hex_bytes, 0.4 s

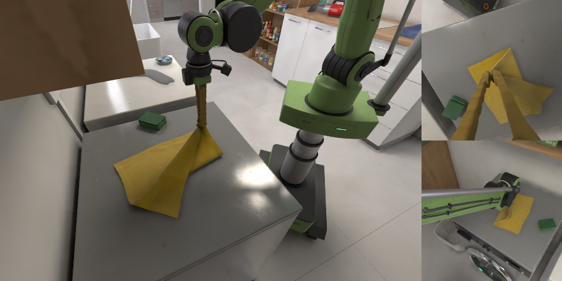R -33 378 493, 0 100 -1, 36 -1 -93, 3. Camera 496, -1 69 72, 100 1 0

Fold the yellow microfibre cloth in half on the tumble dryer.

8025BC9968067F1B26FFF
